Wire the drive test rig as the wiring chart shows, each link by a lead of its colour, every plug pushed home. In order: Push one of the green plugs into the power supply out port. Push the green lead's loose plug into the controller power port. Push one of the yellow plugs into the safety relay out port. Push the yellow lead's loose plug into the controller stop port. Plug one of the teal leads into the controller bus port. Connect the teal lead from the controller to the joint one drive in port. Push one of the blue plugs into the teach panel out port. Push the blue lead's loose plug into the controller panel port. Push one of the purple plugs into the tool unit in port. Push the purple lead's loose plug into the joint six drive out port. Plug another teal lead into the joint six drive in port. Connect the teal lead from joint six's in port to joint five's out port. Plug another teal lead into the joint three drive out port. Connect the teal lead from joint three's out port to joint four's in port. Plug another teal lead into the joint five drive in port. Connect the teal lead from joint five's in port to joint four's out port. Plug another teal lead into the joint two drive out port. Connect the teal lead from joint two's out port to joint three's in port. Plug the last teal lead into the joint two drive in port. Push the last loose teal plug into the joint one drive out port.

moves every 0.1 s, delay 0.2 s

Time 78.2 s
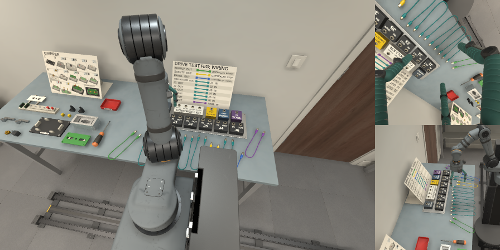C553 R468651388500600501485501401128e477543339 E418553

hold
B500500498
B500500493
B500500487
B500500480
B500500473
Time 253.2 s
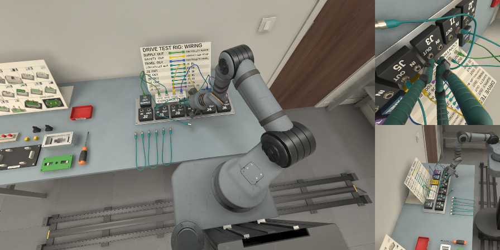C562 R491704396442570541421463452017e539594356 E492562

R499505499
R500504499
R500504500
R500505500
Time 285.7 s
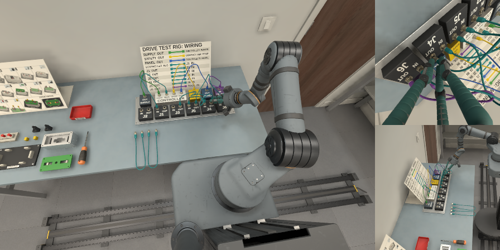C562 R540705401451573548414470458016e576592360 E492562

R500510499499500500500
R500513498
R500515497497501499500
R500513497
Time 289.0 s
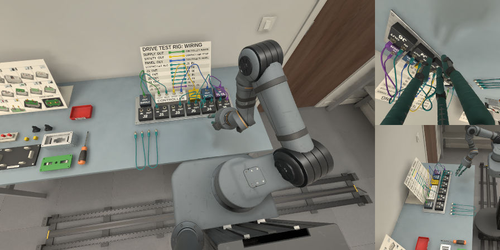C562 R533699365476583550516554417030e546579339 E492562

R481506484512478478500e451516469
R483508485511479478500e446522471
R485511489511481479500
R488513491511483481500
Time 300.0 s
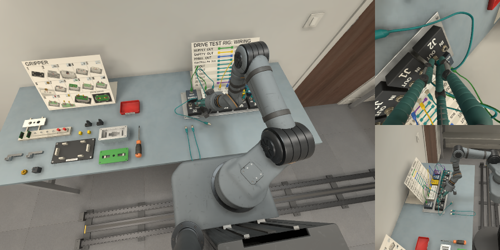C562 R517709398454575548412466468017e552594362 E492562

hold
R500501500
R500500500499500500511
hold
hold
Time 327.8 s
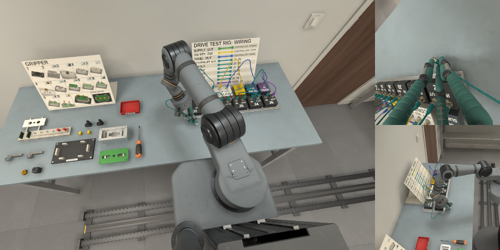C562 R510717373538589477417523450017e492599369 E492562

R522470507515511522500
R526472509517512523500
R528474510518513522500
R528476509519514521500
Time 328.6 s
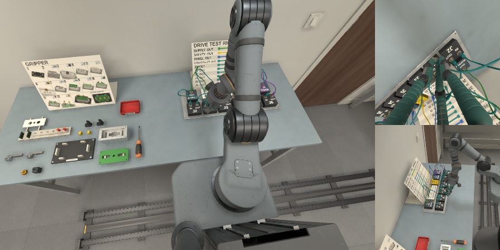C562 R528693379482596522403486482017e542563364 E492562

R512497510511507508500e523514493
R512500513513508507500e519520499
R515507524518511508500e516539501
R517514531521512509500e514554501
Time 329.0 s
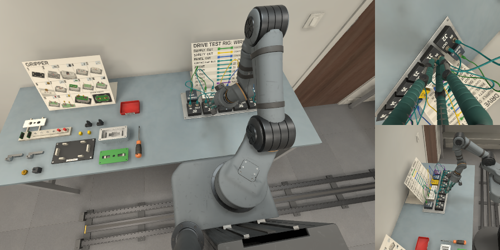C562 R533691384473588540404475490017e552567360 E492562

R515520530521511508500
R510523525518509506500
R503523519513507503500
R499518513509504501500
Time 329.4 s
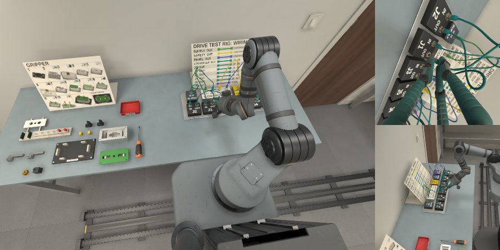C562 R539697395472569567406465497017e557589361 E492562

R499512508505502501500
R500508504503501501500
R500504502501501500500
hold
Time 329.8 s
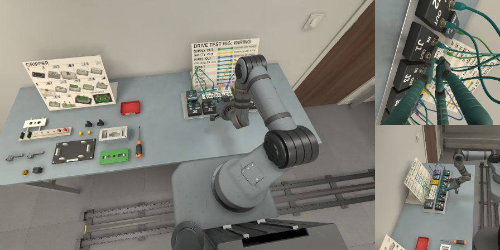C562 R540705401474557578408461498017e556606361 E492562

hold
hold
hold
R500503499499500501500
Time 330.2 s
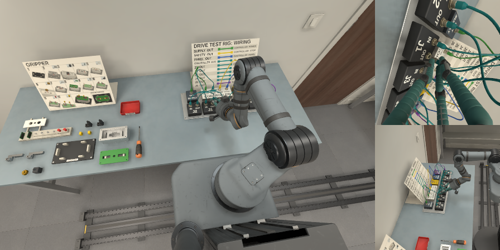C562 R540706401475556579408461499017e555608361 E492562

R499505499498500501500
R500505499
R500505500499500500500
R500505500
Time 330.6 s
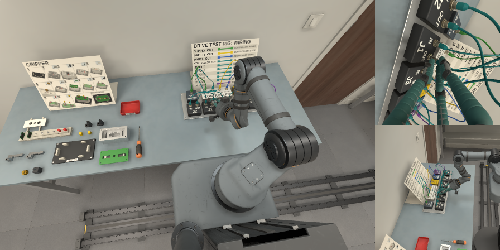C562 R540707401475557578408461499017e555608361 E492562

R500504500499500500500
R501503500495500499500
R501502499491500498500
R501501498490500497500
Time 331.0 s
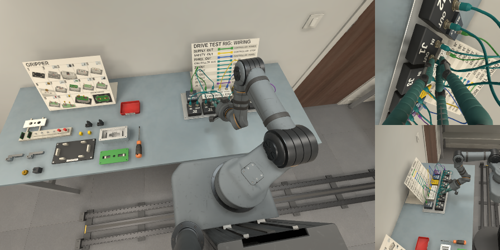C562 R540709401475559577408461500017e556609362 E492562

R501501497490500497500
R501502497490501497500
R501502496490501497500
R501505496493500498500
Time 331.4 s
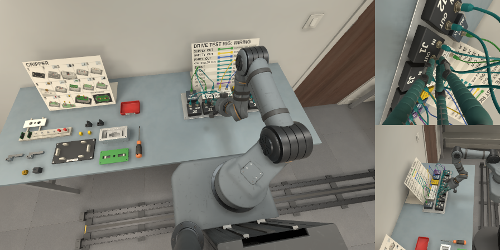C562 R540709401477570567407465505017e555600364 E492562

R500508498
R500511497498500500500
R500514497497500500500
R500514498
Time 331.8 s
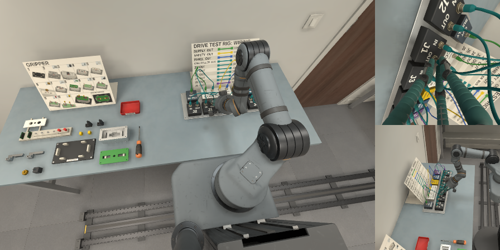C562 R540709401479575563406467507017e554595366 E492562

R500511499
R499505500
R499501501498501499500
R499500501
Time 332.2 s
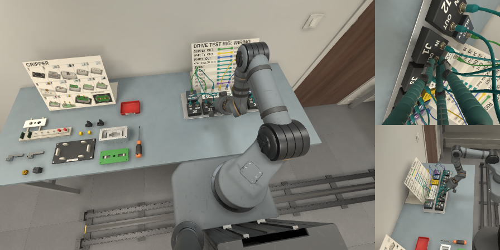C562 R540711401478575563406467507017e555597366 E492562

R499500500500500500500
hold
hold
R499500501
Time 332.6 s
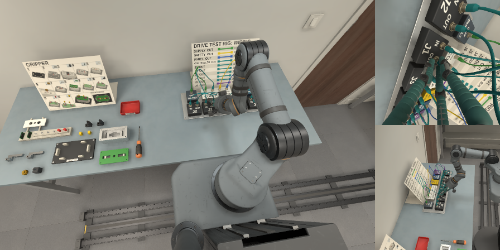C562 R540710400480576562406468509017e554596366 E492562

R499499501501499501511
hold
R500499501500500500500
hold
R501500499
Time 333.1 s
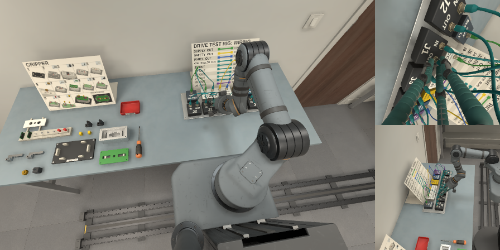C562 R540710401478575562406467507023e555596365 E492562

R504493493497500500500
R509485485494500499500
R516478477492501499500
R524475472490501499503
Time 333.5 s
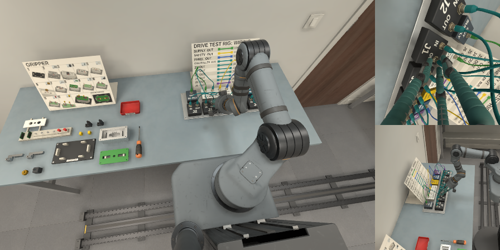C562 R541709399479577561406467508028e555594365 E492562

R533475469490500500503e538459473
R541478468491500500500
R548480470493500500500
R551482475
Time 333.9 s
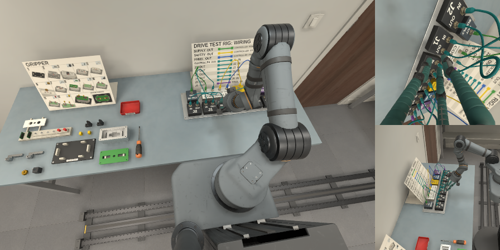C562 R551697388481584550405470513031e566576358 E492562

R555485478500500500500e552485450
R556488481503500500500e549492449
R553493480507499501500e551501462
R547500483509499501500
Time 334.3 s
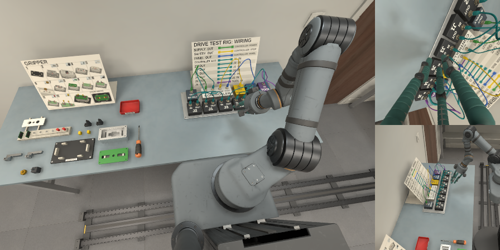C562 R574689376481587545405472515031e588565339 E492562

R535507488509500501500
R526510492508500501500
R514512495506500500500
R506511500504500500500
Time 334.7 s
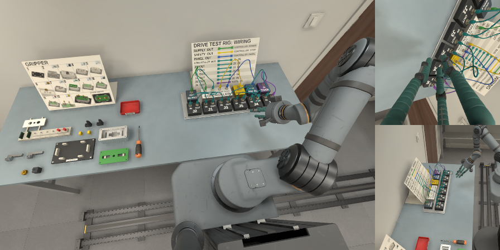C562 R593689369480581555406469511031e608570326 E492562

R501507502502500500500
R500502501
hold
hold
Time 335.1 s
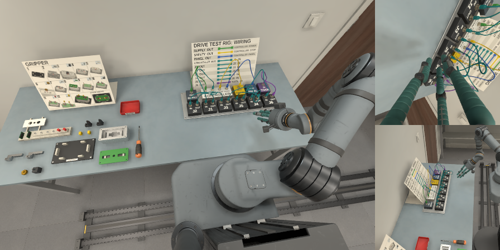C562 R598694368479577561406468508031e615577325 E492562

hold
hold
R499500501
R499500501
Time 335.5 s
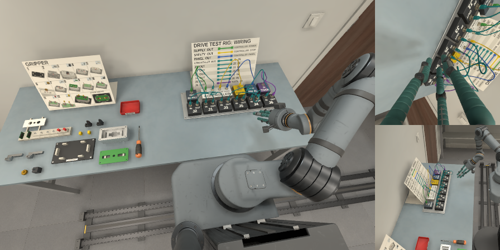C562 R598693368479577561406468508031e614577325 E492562

hold
hold
hold
hold
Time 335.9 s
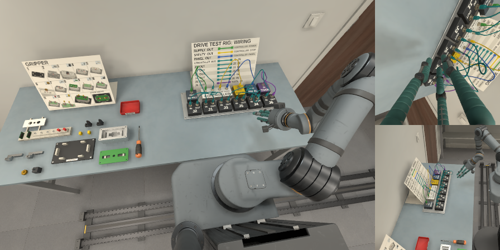C562 R597693369479577561406468508031e614577325 E492562

hold
hold
hold
hold
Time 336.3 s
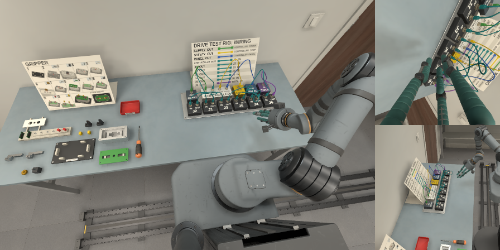C562 R597693369479577561406468508031e614577325 E492562

hold
hold
hold
hold
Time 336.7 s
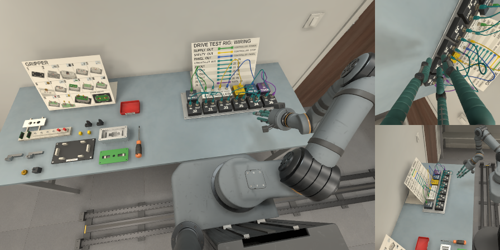C562 R597693369479577561406468508031e614577325 E492562

done
